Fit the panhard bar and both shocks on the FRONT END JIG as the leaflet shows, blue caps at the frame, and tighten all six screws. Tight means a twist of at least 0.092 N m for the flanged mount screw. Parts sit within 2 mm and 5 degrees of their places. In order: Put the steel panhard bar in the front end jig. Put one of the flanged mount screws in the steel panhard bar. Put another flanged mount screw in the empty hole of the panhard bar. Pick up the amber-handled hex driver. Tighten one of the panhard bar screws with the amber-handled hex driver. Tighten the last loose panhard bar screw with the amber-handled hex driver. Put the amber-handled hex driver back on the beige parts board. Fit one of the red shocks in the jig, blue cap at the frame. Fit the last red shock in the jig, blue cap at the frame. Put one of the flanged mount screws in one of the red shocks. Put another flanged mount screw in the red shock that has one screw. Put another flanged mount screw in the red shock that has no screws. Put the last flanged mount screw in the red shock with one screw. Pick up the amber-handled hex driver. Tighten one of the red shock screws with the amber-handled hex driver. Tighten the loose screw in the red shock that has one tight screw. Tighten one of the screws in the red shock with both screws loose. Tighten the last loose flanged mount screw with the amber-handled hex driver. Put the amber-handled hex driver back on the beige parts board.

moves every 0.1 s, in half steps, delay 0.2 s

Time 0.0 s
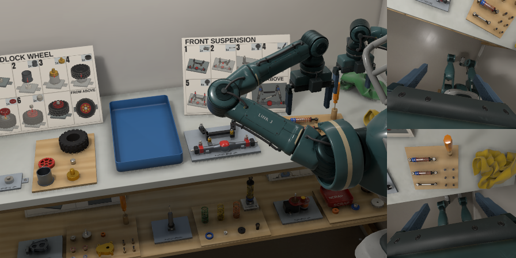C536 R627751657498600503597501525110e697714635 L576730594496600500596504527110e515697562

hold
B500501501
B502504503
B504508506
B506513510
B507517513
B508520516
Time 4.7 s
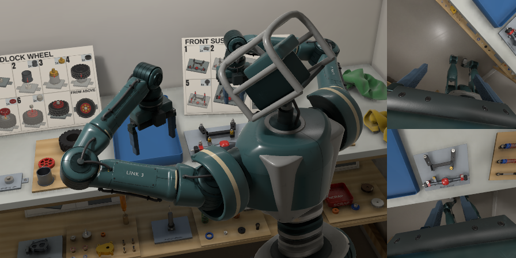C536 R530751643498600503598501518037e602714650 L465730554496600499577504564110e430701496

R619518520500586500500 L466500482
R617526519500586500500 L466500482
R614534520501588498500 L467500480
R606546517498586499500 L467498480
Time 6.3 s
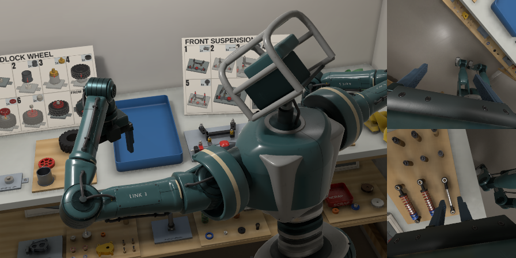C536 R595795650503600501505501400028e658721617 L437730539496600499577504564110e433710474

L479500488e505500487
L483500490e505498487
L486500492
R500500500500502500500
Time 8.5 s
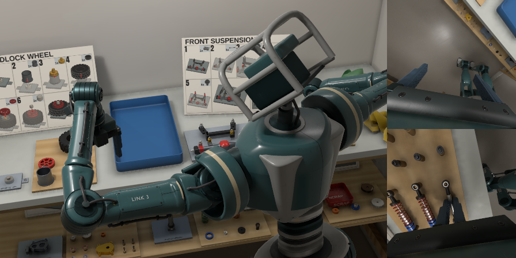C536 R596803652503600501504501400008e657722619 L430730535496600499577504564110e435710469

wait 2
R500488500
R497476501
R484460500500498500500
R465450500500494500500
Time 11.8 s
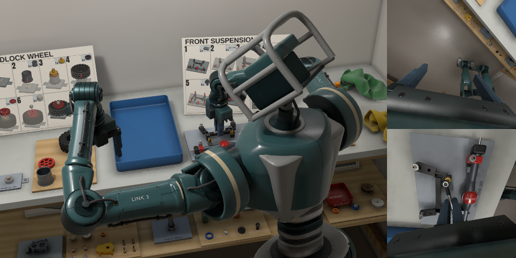C536 R516794653502600502549501413007e589730651 L430730535496600499577504564110e435710469

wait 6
R503500499
hold
hold
hold
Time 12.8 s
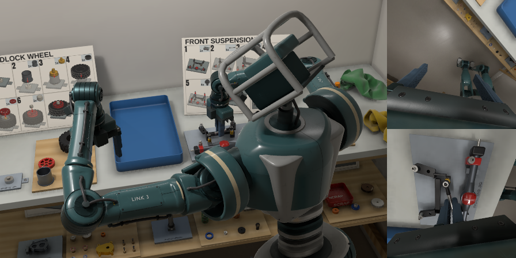C536 R517794653502600502549501413007e590730651 L430730535496600499577504564110e435710469

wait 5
R498502499
R498504499
R500506500
R500508500
R500510500
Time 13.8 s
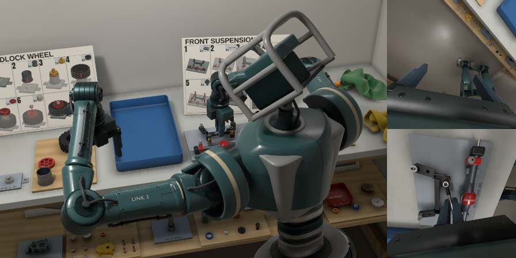C536 R517795653502600502549501413007e590730651 L430730535496600499577504564110e435710469

R499510502
hold
hold
hold
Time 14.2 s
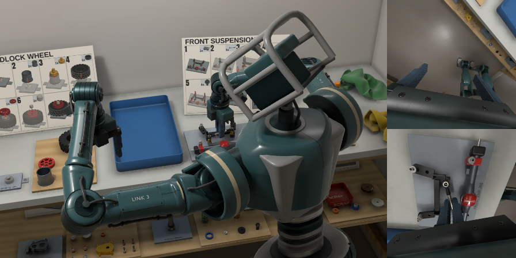C536 R517795653502600503549501413007e589730651 L430730534496600499577504564110e435710469

hold
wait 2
R497500501500500500518
hold
hold
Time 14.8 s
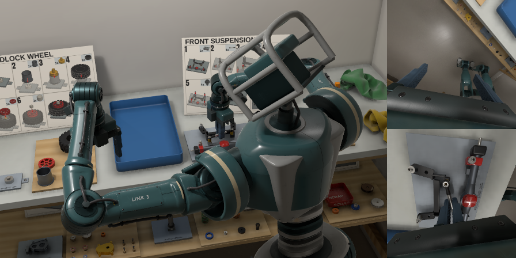C536 R517796653502600502548501413007e589731651 L430730534496600499577504564110e435710469

hold
hold
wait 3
R502488501
R502476501
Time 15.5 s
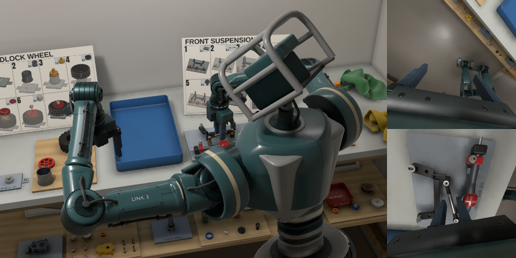C536 R517796653502600502548501413025e589731651 L430730535496600499577504564110e435710469

R503464499
R511460497
R536466498
R567478498
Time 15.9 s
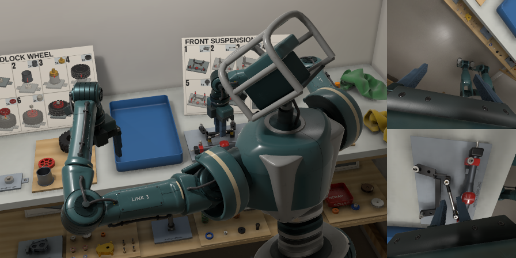C536 R517793653502600502548501413025e590729651 L430730535496600499577504564110e435710469

R593484500
R609488500
R615492499
R616496497
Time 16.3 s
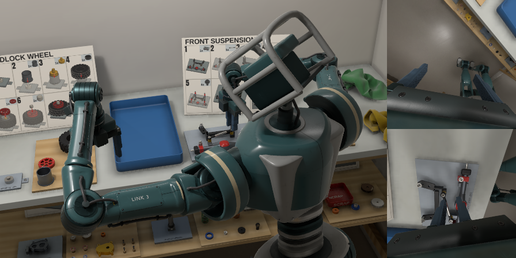C536 R531786653502600503548501413025e604726651 L430730535496600499577504564110e435710469

R620500498
R619500499
R620500498
R621500496
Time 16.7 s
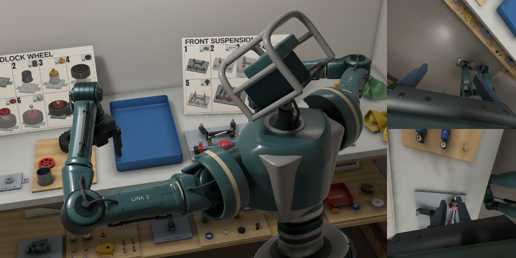C536 R556785653502600503548501413025e629725643 L430730535496600499577504564110e435710469

R623502497500502500500
R623504501
R619508499e570494407
R617512496499500497500e559500409
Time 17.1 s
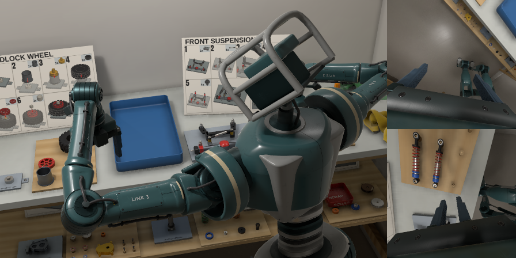C536 R583785652501600503548502412025e652723626 L430730535496600499577504564110e435710469

R611518497
R602524498
R580532499
R554534500
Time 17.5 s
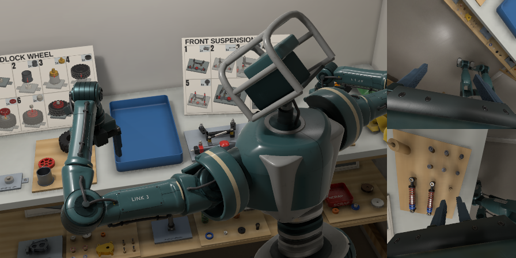C536 R609787652502600503548502412025e665722605 L430730535496600499577504564110e435710470

R528532500
R508524502500502500500
R499512502
R500504500
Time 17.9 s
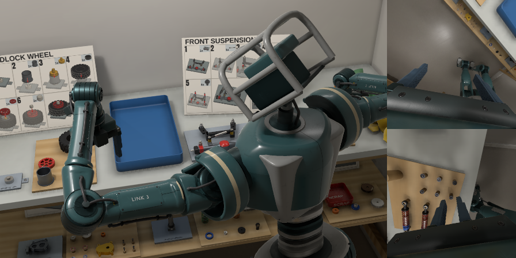C536 R622794652502600502548501412025e668720597 L430730535496600499577504564110e435710469

hold
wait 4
R500502500
R500506500
R500514500
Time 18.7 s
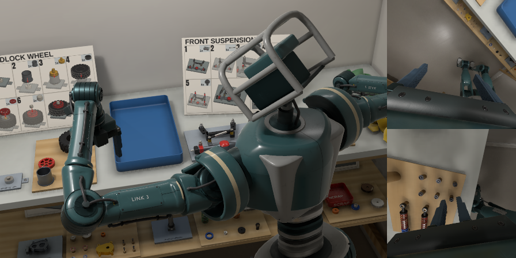C536 R622796652502600502547501412025e668720598 L430730535496600499577504564110e435710470

R500518500
R500514500
hold
hold
